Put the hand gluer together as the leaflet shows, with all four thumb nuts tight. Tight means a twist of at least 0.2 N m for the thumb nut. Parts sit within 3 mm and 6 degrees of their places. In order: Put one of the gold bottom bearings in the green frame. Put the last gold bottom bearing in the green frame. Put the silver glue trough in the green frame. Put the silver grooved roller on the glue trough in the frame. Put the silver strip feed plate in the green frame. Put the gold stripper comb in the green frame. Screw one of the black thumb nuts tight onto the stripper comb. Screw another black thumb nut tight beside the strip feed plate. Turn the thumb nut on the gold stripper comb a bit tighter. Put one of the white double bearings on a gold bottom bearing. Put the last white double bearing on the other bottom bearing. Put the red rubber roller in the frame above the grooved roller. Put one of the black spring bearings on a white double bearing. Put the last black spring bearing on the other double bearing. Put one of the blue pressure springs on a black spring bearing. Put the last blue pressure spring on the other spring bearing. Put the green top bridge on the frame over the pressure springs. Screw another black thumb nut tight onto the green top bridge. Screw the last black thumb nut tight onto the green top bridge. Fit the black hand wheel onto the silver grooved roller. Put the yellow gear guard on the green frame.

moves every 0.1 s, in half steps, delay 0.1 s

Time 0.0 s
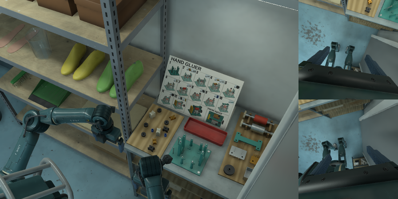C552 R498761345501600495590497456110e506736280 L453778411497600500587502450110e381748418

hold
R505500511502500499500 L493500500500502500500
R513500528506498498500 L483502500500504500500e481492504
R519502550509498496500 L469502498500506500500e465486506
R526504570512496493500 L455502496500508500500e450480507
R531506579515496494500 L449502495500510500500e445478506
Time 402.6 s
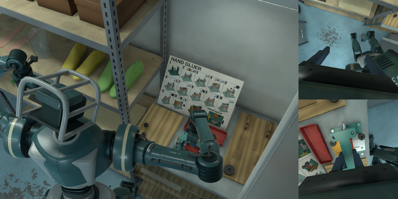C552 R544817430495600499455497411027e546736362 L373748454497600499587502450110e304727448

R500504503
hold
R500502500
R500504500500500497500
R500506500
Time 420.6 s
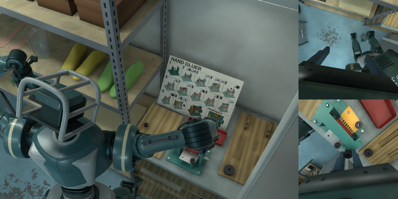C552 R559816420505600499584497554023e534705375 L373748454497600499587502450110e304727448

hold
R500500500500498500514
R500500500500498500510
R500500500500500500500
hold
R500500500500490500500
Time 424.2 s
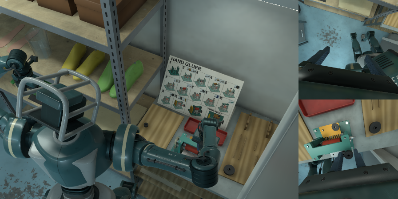C552 R558816418501600496589497455033e540729354 L373748454497600499587502450110e304727448

hold
hold
hold
hold
hold
R498500501498546501500
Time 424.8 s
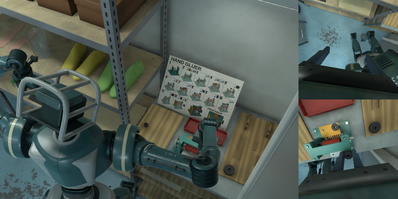C552 R558816418501600496589497455025e540729354 L373748454497600499587502450110e304727448

R498500501498590501500
R498500501500606500500e500494503
R498500501500608500500
R498500501500608500500
R498500501500608500500
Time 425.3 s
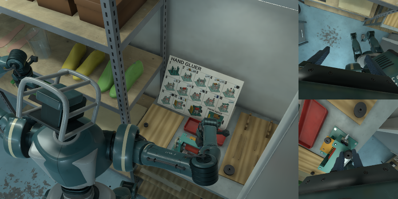C552 R555816417497600496518497402025e539727356 L373748454497600499587502450110e304727448

R498500501500608500500
R498500501500610500500e499492506
R500500503500610500500
R500500503500608500500
R500500503500608500500
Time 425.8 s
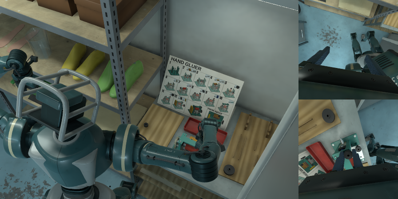C552 R553816419495600501427497432025e539723358 L373748454497600499587502450110e304727448

R500500503500610500500
R500500503500608500500
R501500504500608500500e499490508
R501500504500608500500
R501500504500608500500
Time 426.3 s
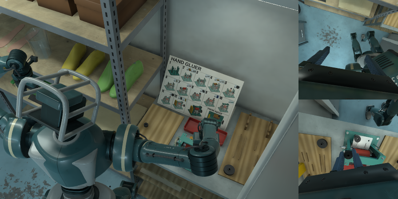C552 R553816422498600504403497526025e538720360 L373748454497600499587502450110e304727448

R501500504500608500500
R501500504502608499500
R501500504502608499500
R501500504500608500500
R501500504500608500500e496484518
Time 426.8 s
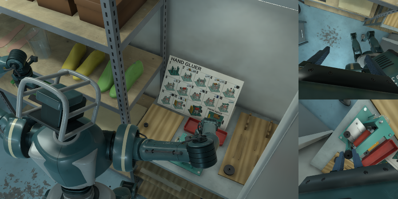C552 R556816424502600504470497595025e537714365 L373748454497600499587502450110e304727448

R502500503500610500500
R502500503500608500500
R502500503499608498500
R501500502499608498500e494478529
R501500502500600500500
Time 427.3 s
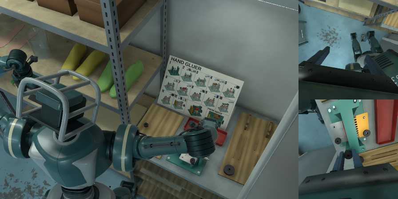C552 R559816422505600500565497576025e535709372 L373748454497600499587502450110e304727448

R501500502500562500500
R501500502500522500500
hold
hold
R501500502500500500514
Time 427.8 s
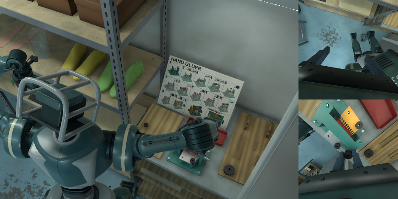C552 R559816421504600498584497555025e534707374 L373748454497600499587502450110e304727448

R501500502500500500508
hold
hold
R500500500500476500500
R500500500500432500500
